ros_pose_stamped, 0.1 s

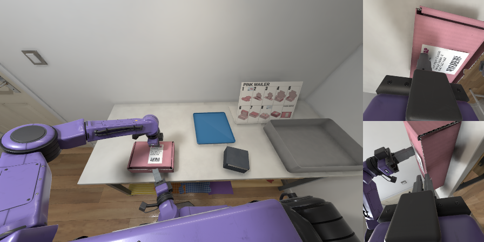R 329 83 92, 93 28 -25, -28 5 -96, 9. L 487 73 87, 4 -1 -100, -99 16 -4, 0. Base. Head -9 50. Camera 123 -12 726, 63 -10 -77, -16 -99 0
right_pose: {position: {x: 0.3291, y: 0.0835, z: 0.0918}, orientation: {x: -0.604, y: 0.512, z: -0.334, w: 0.512}}
right_gripper: {position: 0.0086}
left_pose: {position: {x: 0.4867, y: 0.0729, z: 0.0872}, orientation: {x: -0.649, y: 0.760, z: -0.017, w: 0.014}}
left_gripper: {position: 0.0000}
base: {forward: 0.0000, left: 0.0000, turn_left: 0.000}
head: {pan: -0.163, tilt: 0.881}

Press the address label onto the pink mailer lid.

right_pose: {position: {x: 0.3275, y: 0.0797, z: 0.0663}, orientation: {x: -0.620, y: 0.492, z: -0.301, w: 0.532}}
right_gripper: {position: 0.0093}
left_pose: {position: {x: 0.4854, y: 0.0732, z: 0.0811}, orientation: {x: -0.649, y: 0.760, z: -0.014, w: 0.011}}
left_gripper: {position: 0.0004}
